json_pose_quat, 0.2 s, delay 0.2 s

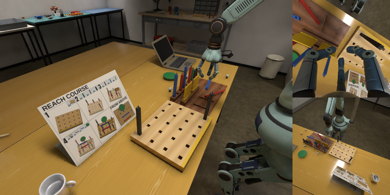R 352 17 964, -1 2 -100, 3 100 2, 33, tips 0 -24 146, 21 12 147, -21 12 147. Base. Camera 182 848 1373, 47 -67 -58, -82 -57 -1
{"arm": {"position": [0.352, 0.017, 0.964], "rotation": [0.003, -0.014, -1.000, -0.012], "gripper": 0.033, "thumb": [0.000, -0.024, 0.146], "index": [0.021, 0.012, 0.147], "middle": [-0.021, 0.012, 0.147]}, "base": [0.000, 0.000, 0.000]}

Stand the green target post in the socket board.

{"arm": {"position": [0.403, -0.070, 0.956], "rotation": [0.000, -0.013, -1.000, -0.007], "index": [0.022, 0.012, 0.146], "middle": [-0.022, 0.011, 0.146]}}
